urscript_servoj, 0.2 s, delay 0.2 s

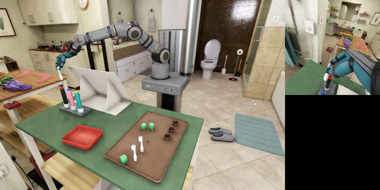R joints 24 44 -34 65 28 30 42, 544 -447 288, 56 2 -83, 3 -100 0, 1, tips 16 29 104, 15 48 105, 6 37 53. Torso joints 582. Base. Camera 1044 420 507, -78 -46 -43, -49 87 -4
servoj([0.4199, 0.7631, -0.5852, 1.1276, 0.4828, 0.5182, 0.7355])
rq_move(252)
set_thumb([0.016, 0.029, 0.104])
set_index([0.015, 0.048, 0.105])
set_middle([0.006, 0.037, 0.053])
set_torso([0.582])
set_base([0.000, 0.000, 0.0000])

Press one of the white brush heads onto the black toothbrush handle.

servoj([0.5239, 0.8823, -0.5419, 1.0264, 0.5259, 0.4884, 0.7098])
rq_move(255)
set_thumb([0.018, 0.048, 0.097])
set_index([0.017, 0.031, 0.097])
set_base([0.000, 0.000, -0.0001])
